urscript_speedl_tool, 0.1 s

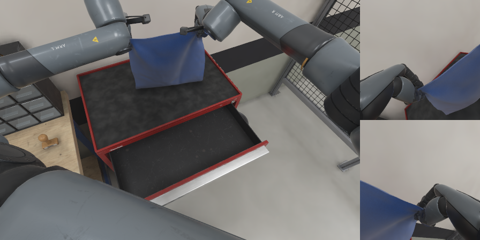R 67 402 632, -7 91 41, -3 -41 91, 0, tips 16 39 124, 24 50 125, 6 49 125, -13 48 121. L -179 402 573, -1 99 15, 23 15 -96, 0, tips 15 -41 124, 24 -54 125, 6 -53 127, -13 -48 121. Camera 1643, 0 85 53, 100 0 0

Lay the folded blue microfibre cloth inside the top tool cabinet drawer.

speedl(in_tool([-0.026, -0.139, 0.024, 0.23, -0.02, -0.03]), a=5) # right
rq_move(254) # right
set_thumb([0.000, 0.000, 0.000]) # right
set_index([0.000, 0.000, 0.000]) # right
set_middle([0.000, 0.000, 0.000]) # right
set_ring([0.000, 0.000, 0.000]) # right
speedl(in_tool([-0.003, 0.137, 0.064, -0.13, -0.11, -0.02]), a=5) # left
rq_move(255) # left
set_thumb([0.000, 0.000, 0.000]) # left
set_index([0.000, 0.000, 0.000]) # left
set_middle([0.000, 0.000, 0.000]) # left
set_ring([0.000, 0.000, 0.000]) # left
